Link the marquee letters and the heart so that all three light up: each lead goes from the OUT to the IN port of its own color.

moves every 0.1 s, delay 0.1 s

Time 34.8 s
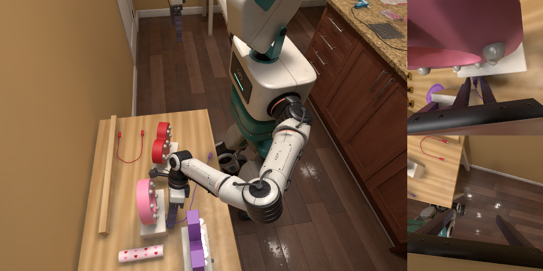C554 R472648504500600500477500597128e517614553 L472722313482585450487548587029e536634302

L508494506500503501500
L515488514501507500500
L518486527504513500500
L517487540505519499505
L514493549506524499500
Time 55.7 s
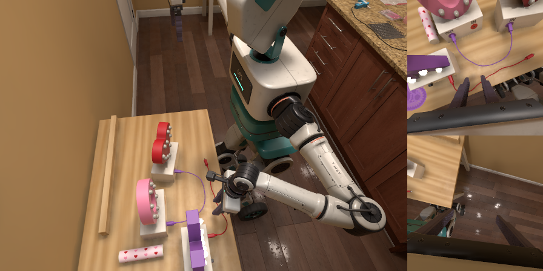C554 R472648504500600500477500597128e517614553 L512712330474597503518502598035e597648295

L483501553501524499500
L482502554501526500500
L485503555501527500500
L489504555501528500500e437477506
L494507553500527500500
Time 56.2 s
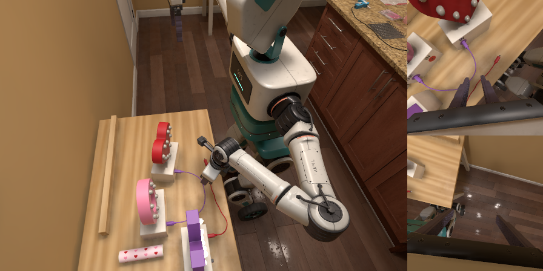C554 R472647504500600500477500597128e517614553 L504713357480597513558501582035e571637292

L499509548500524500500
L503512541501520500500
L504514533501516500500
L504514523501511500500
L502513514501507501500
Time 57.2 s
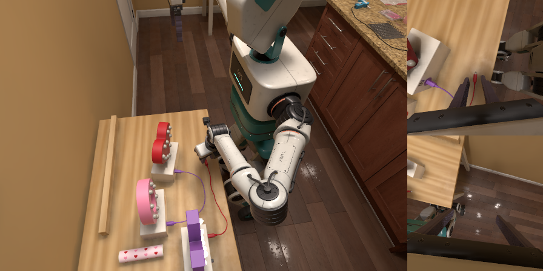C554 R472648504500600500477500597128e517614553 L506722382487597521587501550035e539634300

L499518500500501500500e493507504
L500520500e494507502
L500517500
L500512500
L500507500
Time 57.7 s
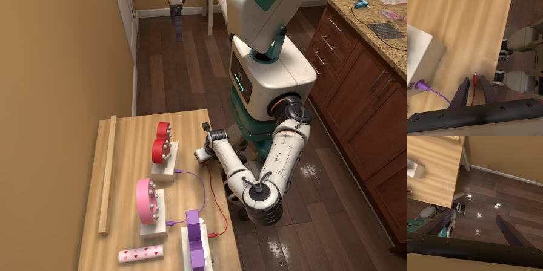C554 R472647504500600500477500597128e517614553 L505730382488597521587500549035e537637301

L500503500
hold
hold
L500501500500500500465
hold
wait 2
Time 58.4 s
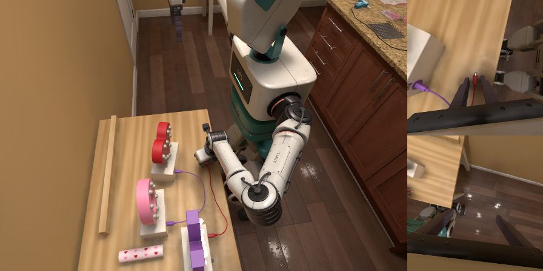C554 R472648504500600500477500597128e517614553 L505731382488597521587501549023e536638301

hold
hold
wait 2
L498490499500498500500
L495479497500496500500
L490470490500491499500
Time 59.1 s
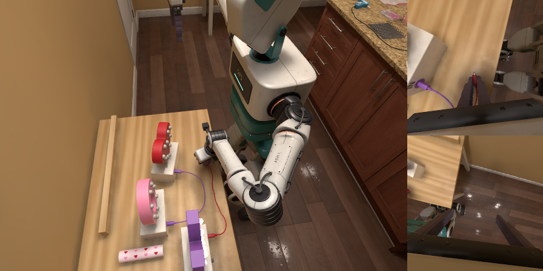C554 R472648504500600500477500597128e517614553 L505728381487597521586501551012e537637301

L486467481501484499500
L482471471501477499500
L479478463501472498500
L478486458502470498500e528499491
L479494456502469499500e527500492
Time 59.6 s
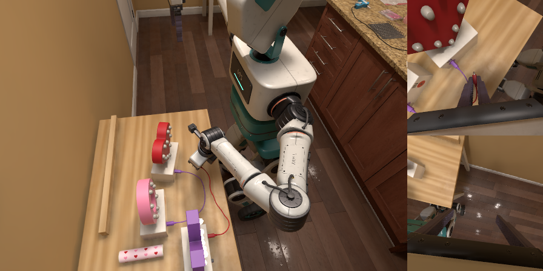C554 R472647504500600500477500597128e517614553 L496714367482597517560497580012e549632296

L479502456502468499500
L477508457502468499500
L477514461502470499500
L479516467502474500500
L480515474501480501500
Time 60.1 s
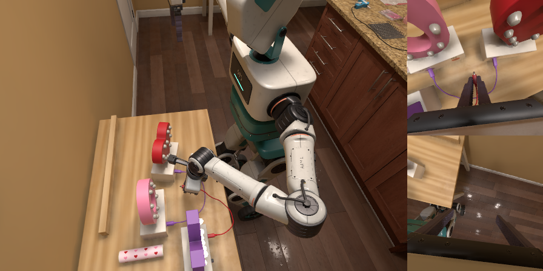C554 R472647504500600500477500597128e517614553 L483718343476597509502491600012e558635294

L481513480500486501500
L482509487500491501500
L486506492500495500500
L492503497500498500500
L497500500
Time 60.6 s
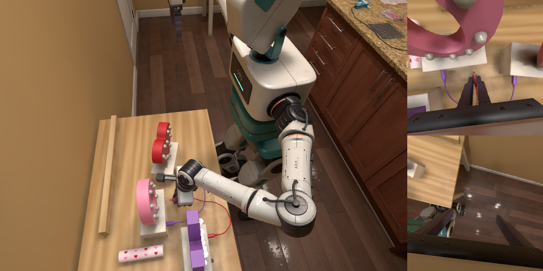C554 R472647504500600500477500597128e517614553 L475723336475597506486491599012e554636294

hold
hold
L496501500
L492501500
L491501499
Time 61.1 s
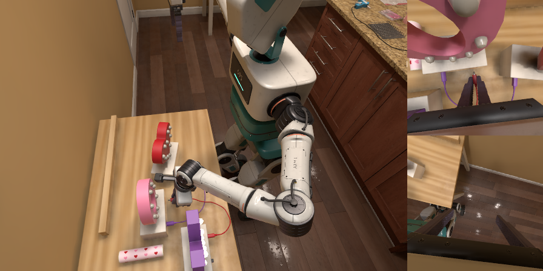C554 R472647504500600500477500597128e517614553 L473723336474597506486490598012e553636295

L492500498e494496502
L492501498
L491501498
L489502498
L488502497
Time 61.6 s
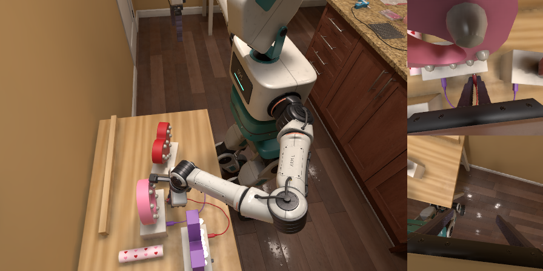C554 R472647504500600500477500597128e517614553 L470723336475597506486490599012e549635296

L490502498
hold
hold
L496501498
L500500499500500502523
L500500499
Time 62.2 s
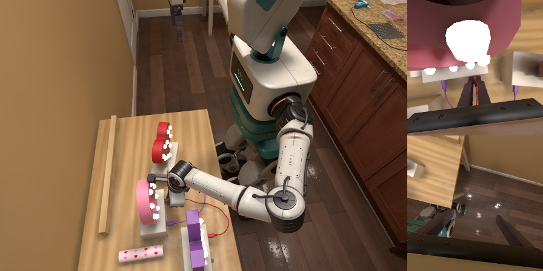C554 R472647504500600500477500597128e517614553 L469723336475597506486490599012e548635296

hold
hold
hold
hold
L502498501
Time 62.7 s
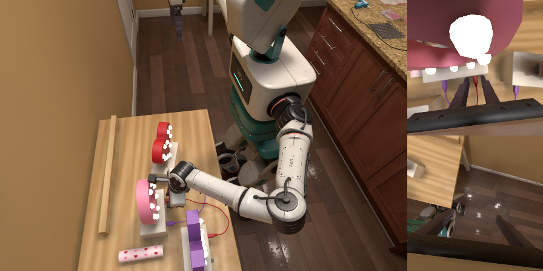C554 R472647504500600500477500597128e517614553 L469723335474596506486490599035e549636296

L507490501
L513479502500500499505
L522469503499500498500
L529463505498500497513
L531460508497500496500
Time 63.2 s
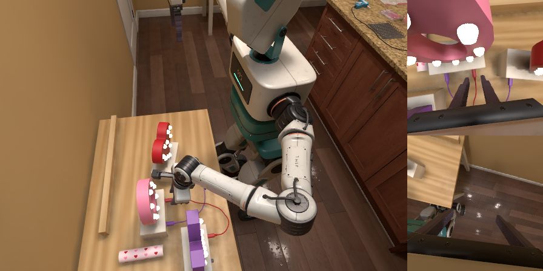C554 R472648504500600500477500597128e517614553 L476712336475597505486491599048e557633294

L530460510497500495504e511485500
L527463510497500495500
L524468508497500495500
L521475505497500495500
L517481503497501495500
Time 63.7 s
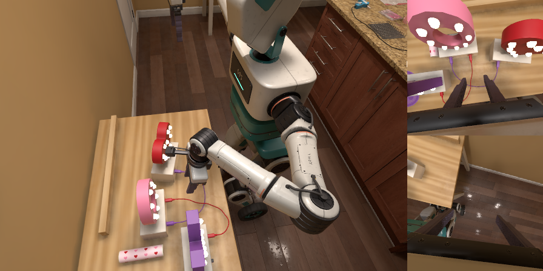C554 R472648504500600500477500597128e517614553 L490694341481598500485497599052e561627294

L510490502
L504497501500500498500
hold
hold
hold
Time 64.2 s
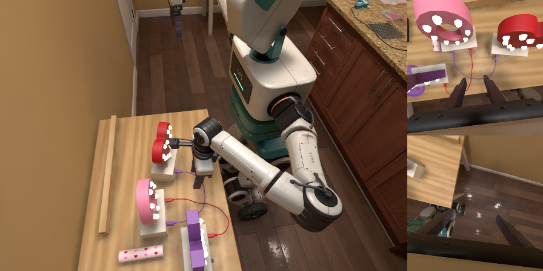C554 R472648504500600500477500597128e517614553 L495689342486599497485501599052e561625295

hold
hold
hold
hold
hold
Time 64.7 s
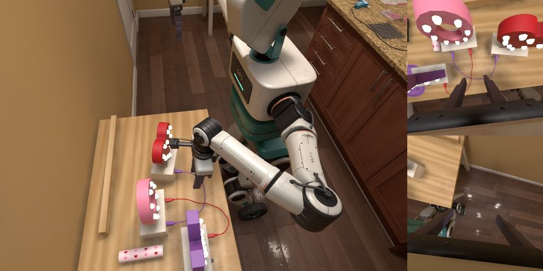C554 R472648504500600500477500597128e517614553 L495689342486599497486501599052e561625295

hold
hold
hold
hold
hold
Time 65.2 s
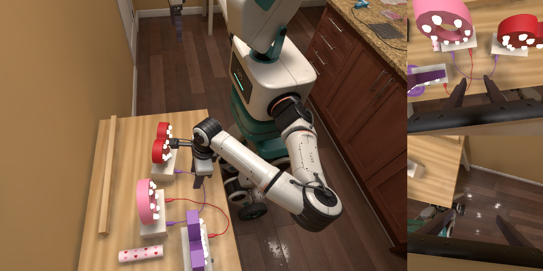C554 R472648504500600500477500597128e517614553 L495689342486599497486501599052e561625295

done
